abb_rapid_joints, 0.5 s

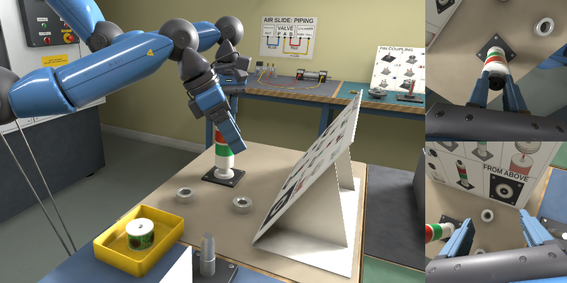R joints -15 15 96 -8 -83 -165, 618 -102 1058, 50 -1 -86, -1 -100 0, 80. L joints -11 34 68 0 -102 106, 622 113 1034, 0 0 -100, -100 -9 0, 27. Torso joints 845. Base. Camera 528 -702 1296, 7 92 -38, 100 -7 1
T_ROB_R: MoveAbsJ [-15.1,15.4,96.3,-8.0,-82.5,-165.3], vmax, fine, tool0;
T_ROB_R: g_MoveTo 79.6;
T_ROB_L: MoveAbsJ [-10.8,33.9,67.9,-0.1,-101.8,105.8], vmax, fine, tool0;
T_ROB_L: g_MoveTo 26.8;
Set_torso [845.0];
Set_base [0.0,0.0,0.0];

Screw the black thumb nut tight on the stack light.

T_ROB_R: MoveAbsJ [-15.1,15.4,96.2,-7.9,-82.5,-165.3], vmax, fine, tool0;
T_ROB_L: MoveAbsJ [-10.8,34.0,67.7,0.0,-101.6,42.6], vmax, fine, tool0;
T_ROB_L: g_MoveTo 0.5;
Set_base [0.1,-0.1,0.0];
